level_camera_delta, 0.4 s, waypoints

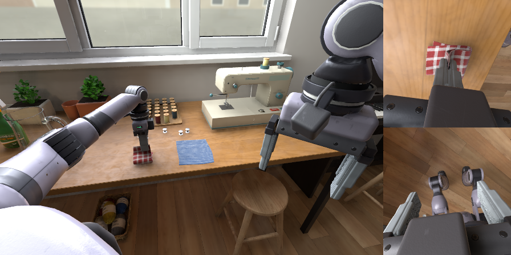R 174 215 209, 0 100 0, 82 0 -57, 94. L -184 430 554, 2 99 -12, 17 -13 -98, 3. Camera 1229, 0 52 85, 100 0 0

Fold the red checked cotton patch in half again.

L501501502498500500502
